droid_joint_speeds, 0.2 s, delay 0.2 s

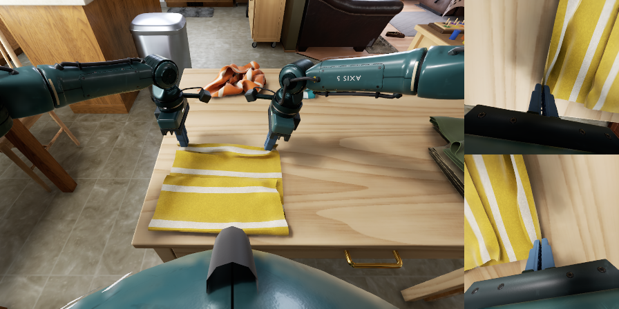R joints 96 23 -117 76 -71 60 -40, 543 -102 839, 1 17 -99, 100 -8 0, 3. L joints 88 25 -103 70 97 -73 -51, 559 137 837, -1 -9 -100, -100 7 0, 4. Torso joints 355. Base. Head 0 48. Camera 108 0 1281, 67 0 -74, 0 -100 0

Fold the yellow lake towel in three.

[0.19, 0.12, 0.01, 0.36, -0.03, 0.04, 0.23, 0.95, 0.13, 0.18, 0.04, 0.38, 0.00, -0.10, 0.20, 1.00, 0.000, 0.000, 0.000, 0.00, 0.00, 0.00]
